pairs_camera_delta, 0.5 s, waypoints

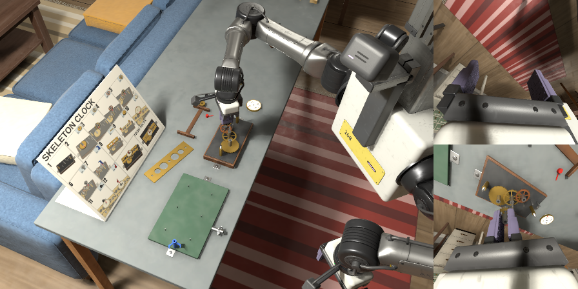R 32 -88 1307, -1 61 79, -30 -76 58, 11. L 266 290 861, 0 60 80, -36 -75 56, 94. Base. Camera 1946, 0 -60 -80

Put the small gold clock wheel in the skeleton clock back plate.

R: position x=+27 y=-18 z=+77 rotation rx=+0.2 ry=+0.3 rz=-0.2 grip=-4 | L: position x=+0 y=+0 z=+0 rotation rx=-0.1 ry=+0.1 rz=+0.0 | base forward=+0 left=+0 turn_left=+0.0
